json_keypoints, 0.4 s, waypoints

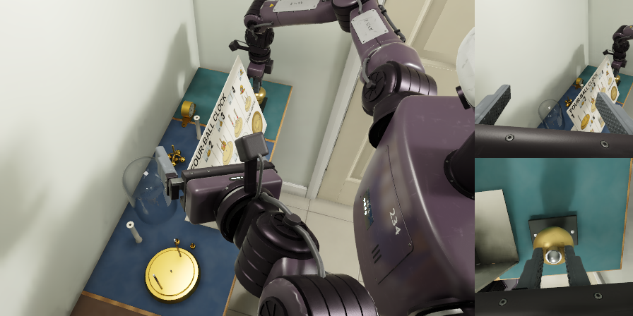R 305 -680 99, 0 1 -100, -28 -96 -1, 27. L 402 -47 592, 42 -83 -36, -90 -34 -27, 110. Base. Camera 347 255 1017, 2 -57 -82, -100 -3 0
{"right": {"points": [304.8, -681.0, 218.9, 311.0, -657.8, 99.0, 298.0, -702.7, 98.7]}, "left": {"points": [351.4, 53.1, 635.6, 343.0, -68.7, 574.7, 460.2, -25.1, 609.9]}, "base": [0.0, 0.0, 0.000]}

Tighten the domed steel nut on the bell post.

{"right": {"points": [304.4, -680.4, 218.8, 314.9, -671.6, 98.8, 293.2, -688.5, 98.9]}, "left": {"points": [351.5, 53.1, 635.5, 343.0, -68.8, 574.7, 460.3, -25.1, 609.9]}}
